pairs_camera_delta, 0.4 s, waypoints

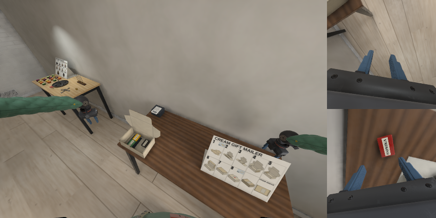R 789 334 822, -1 75 66, -2 66 -75, 80. L -573 106 899, 0 75 67, -94 22 -26, 39. Base. Head 0 41. Camera 910, 0 -75 -67

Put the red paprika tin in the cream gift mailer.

R: position x=+10 y=+8 z=-3 rotation rx=+0.0 ry=+0.4 rz=+0.0 | L: position x=+0 y=+0 z=+1 rotation rx=+0.0 ry=+0.1 rz=-0.1
